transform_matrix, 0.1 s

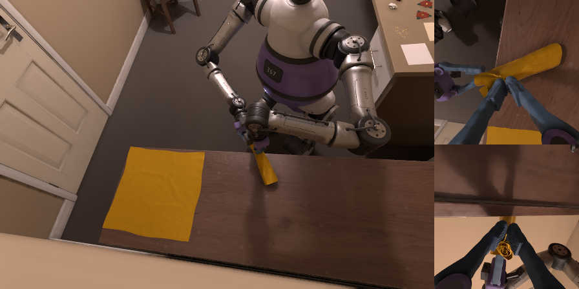R 470 210 814, 37 93 -4, -92 37 10, 1. L 492 270 892, 0 0 -100, 31 95 0, 0. Camera 754 577 1688, -17 -47 -87, -79 60 -17
right matrix: -0.111 -0.924 0.367 0.470 0.005 0.369 0.930 0.210 -0.994 0.105 -0.036 0.814; gripper: 0.001
left matrix: -0.951 0.308 -0.004 0.492 0.308 0.951 -0.003 0.270 0.003 -0.004 -1.000 0.892; gripper: 0.000

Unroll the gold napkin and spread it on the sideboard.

right matrix: -0.111 -0.924 0.367 0.470 0.005 0.369 0.929 0.210 -0.994 0.105 -0.036 0.814; gripper: 0.000
left matrix: -0.952 0.307 -0.005 0.492 0.307 0.952 -0.001 0.270 0.004 -0.003 -1.000 0.892
